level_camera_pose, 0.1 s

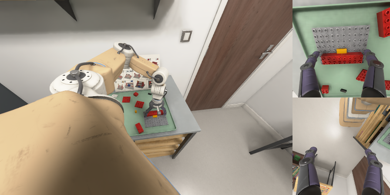R 332 193 -109, 0 100 0, -53 0 85, 126, tips 0 -74 146, 0 74 147. L 63 568 385, 0 100 0, -99 0 -12, 123, tips 0 71 147, 0 -69 148. Base. Head 58 46. Camera 613, 0 72 70, 100 0 0
R583548223500600500447500585126t500500500i500500500 L516642346500600500401500488123t500500500i500500500 B500500500 E500500

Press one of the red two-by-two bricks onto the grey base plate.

R583548223500600500447500584126 L516642346500600500401500488126t500503499i500495499
